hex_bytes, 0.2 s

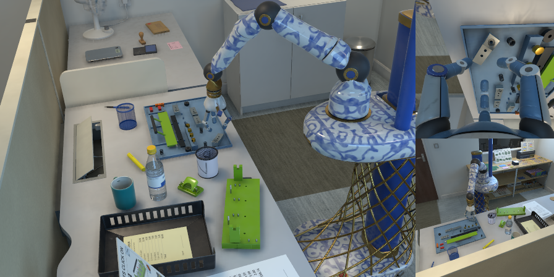R -30 1026 1703, 0 100 7, -95 -2 31, 52, tips 0 -34 146, 29 17 146, -29 17 146. Base. Camera 1106, -3 54 84, 100 6 0

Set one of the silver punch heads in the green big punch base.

85D7E2800846877875A27800800800800800800800800800800800800
